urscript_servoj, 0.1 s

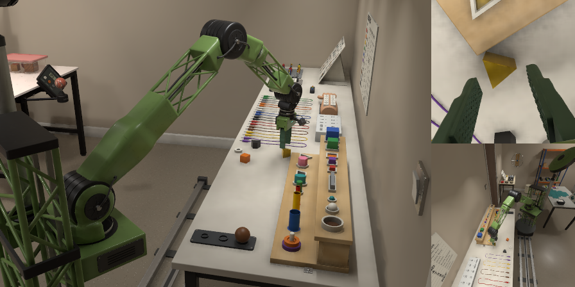R joints -5 52 78 0 50 74, 1009 86 57, 0 0 -100, -93 -36 0, 51. Torso joints 550. Base. Camera -374 -1151 826, 58 72 -38, 78 -63 0
servoj([-0.0910, 0.9050, 1.3668, -0.0028, 0.8701, 1.2971])
rq_move(130)
set_torso([0.550])
set_base([0.000, 0.000, 0.0000])

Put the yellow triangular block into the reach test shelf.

servoj([-0.0900, 0.9140, 1.3664, -0.0022, 0.8621, 1.2953])
